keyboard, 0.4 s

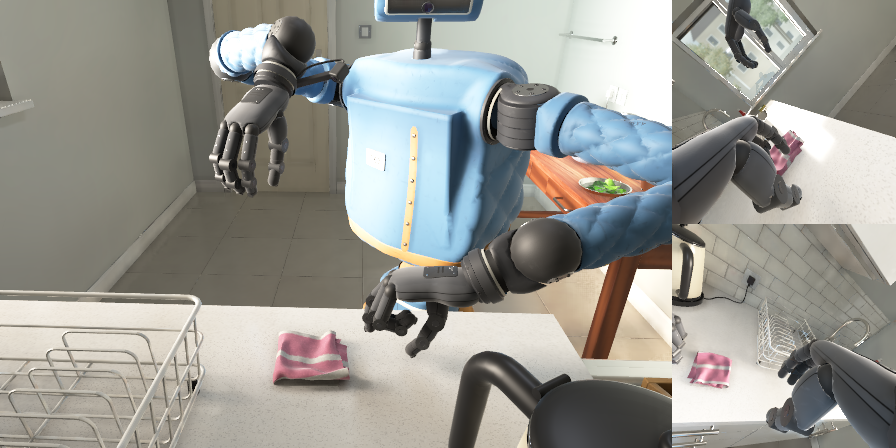R -111 227 621, -3 99 -11, -50 -12 -86, 45, tips 17 16 124, 26 77 125, 6 78 125, -15 78 121. L 71 392 477, -36 93 -4, 91 34 -26, 28, tips 17 -15 123, 26 -76 125, 6 -44 75, -13 -40 67. Camera 1346, 0 43 90, 100 1 0

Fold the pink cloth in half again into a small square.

L> a21 r7 w16 k6 q3 l6 x6 thumb 0 -4 0 index 0 4 0
